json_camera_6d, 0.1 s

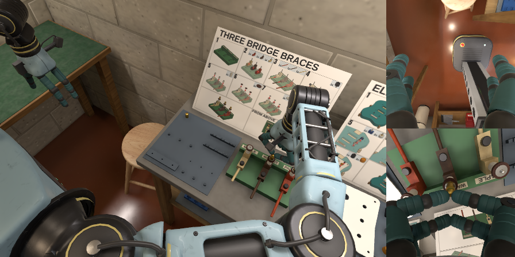R 245 72 706, -3 59 80, -64 -63 44, 1, tips 19 -9 109, 19 9 109, -19 6 108, -19 -6 108. L -404 -112 695, -2 59 81, 86 43 -29, 112, tips 19 66 131, 19 -66 131, -19 -66 131, -19 66 131. Base. Camera 1553, 2 -59 -81
{"right": {"position": [0.245, 0.072, 0.706], "rotation": [-0.769, 0.503, -0.395, -0.639, -0.629, 0.443], "gripper": 0.001, "thumb": [0.019, -0.009, 0.109], "index": [0.019, 0.009, 0.109], "middle": [-0.019, 0.006, 0.108], "ring": [-0.019, -0.006, 0.108]}, "left": {"position": [-0.404, -0.112, 0.695], "rotation": [0.517, -0.684, 0.514, 0.855, 0.430, -0.288], "gripper": 0.112, "thumb": [0.019, 0.066, 0.131], "index": [0.019, -0.066, 0.131], "middle": [-0.019, -0.066, 0.131], "ring": [-0.019, 0.066, 0.131]}, "base": [0.000, 0.000, 0.000]}

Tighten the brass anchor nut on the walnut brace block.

{"right": {"position": [0.249, 0.082, 0.701], "rotation": [-0.999, 0.007, -0.042, -0.030, -0.806, 0.591], "gripper": 0.000, "thumb": [0.019, -0.004, 0.106], "index": [0.019, 0.001, 0.104], "middle": [-0.019, 0.002, 0.105], "ring": [-0.019, -0.002, 0.105]}, "left": {"position": [-0.404, -0.113, 0.695], "rotation": [0.517, -0.684, 0.514, 0.856, 0.430, -0.288], "gripper": 0.112, "thumb": [0.019, 0.066, 0.131], "index": [0.019, -0.066, 0.131], "middle": [-0.019, -0.066, 0.131], "ring": [-0.019, 0.066, 0.131]}, "base": [0.000, 0.000, 0.000]}
